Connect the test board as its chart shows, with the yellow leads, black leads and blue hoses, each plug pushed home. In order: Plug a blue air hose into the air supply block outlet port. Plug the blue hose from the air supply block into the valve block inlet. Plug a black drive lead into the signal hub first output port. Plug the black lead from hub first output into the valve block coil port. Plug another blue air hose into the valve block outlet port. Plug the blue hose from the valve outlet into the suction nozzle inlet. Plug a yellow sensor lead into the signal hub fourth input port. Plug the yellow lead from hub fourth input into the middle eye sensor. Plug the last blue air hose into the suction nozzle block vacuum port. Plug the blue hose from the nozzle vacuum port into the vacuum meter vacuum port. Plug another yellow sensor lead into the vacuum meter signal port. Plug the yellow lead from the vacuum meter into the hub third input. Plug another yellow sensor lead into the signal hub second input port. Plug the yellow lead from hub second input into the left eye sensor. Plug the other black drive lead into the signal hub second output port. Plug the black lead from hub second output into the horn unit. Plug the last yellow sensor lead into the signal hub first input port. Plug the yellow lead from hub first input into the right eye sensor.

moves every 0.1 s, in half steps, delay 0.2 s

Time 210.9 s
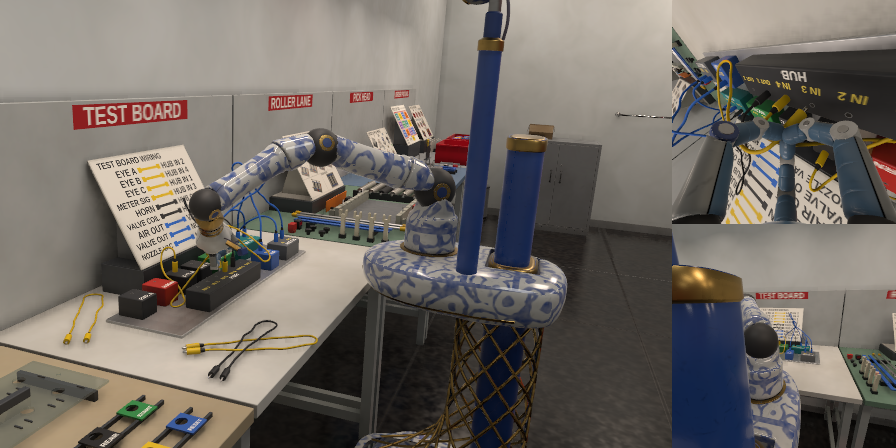C514 R427621625499571571414536463001t500492634i506504629m494508635e490546620

Rm514487486
Ri492495494
hold
hold
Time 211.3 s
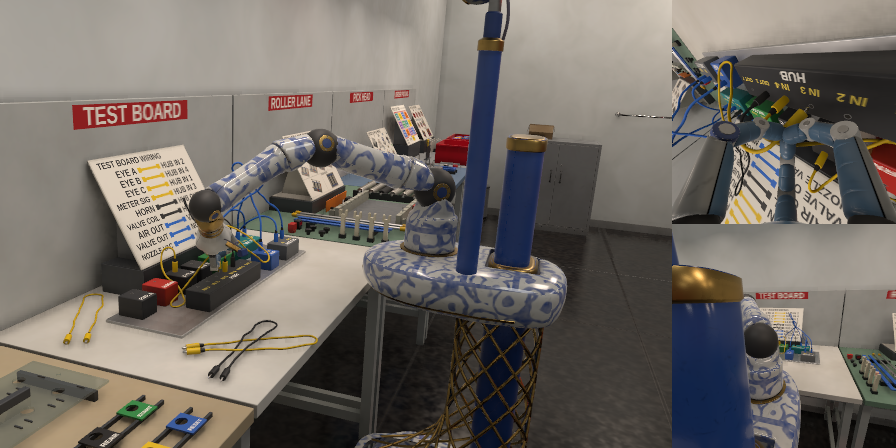C514 R427621625499571571414536463001t500492634i506504629m494509635e490546620

R498506500
R494512502
R494512506t500512491
R493510508
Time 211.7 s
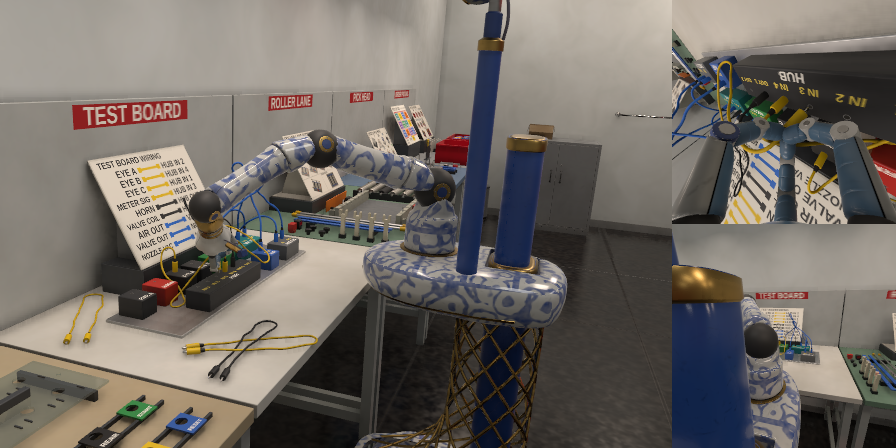C514 R426623625499571571414536463001t500492634i506504629m494509635e489547620

R493508508
R493506508
R496504506
R498504504
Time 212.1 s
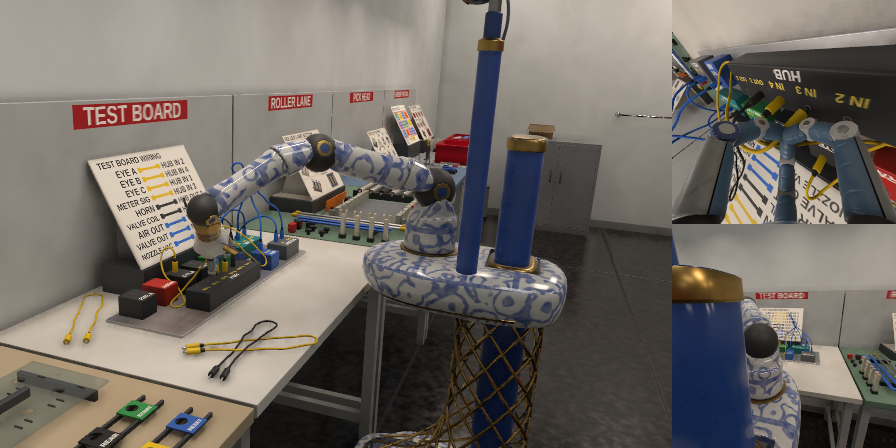C514 R425625626499571571414536463001t500492634i506504629m494509635e489549620

R502502496492500499500
R505500488484500501500
R507498485480500500500
R509498485480500498500
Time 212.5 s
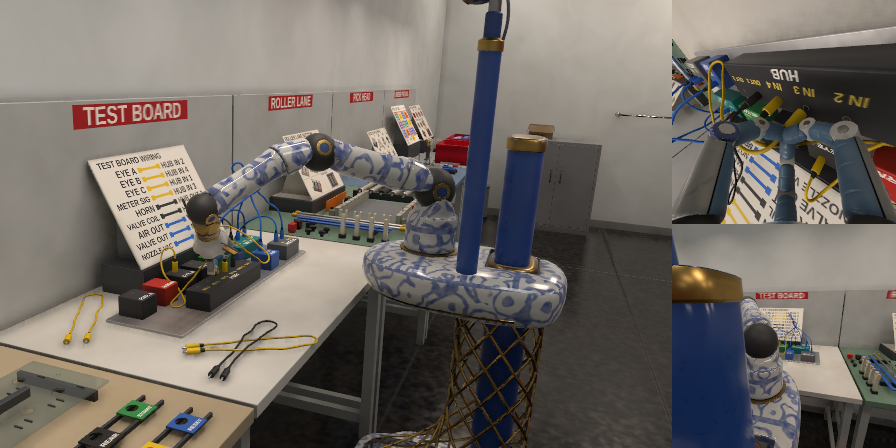C514 R425625626499575567414533461001t500492634i506504630m493508635e489547622

R505500488486500499500t500513490i491494492m516486484
Rt500515489i489493491m518485482
Rt500516487i488492489m520485480
hold
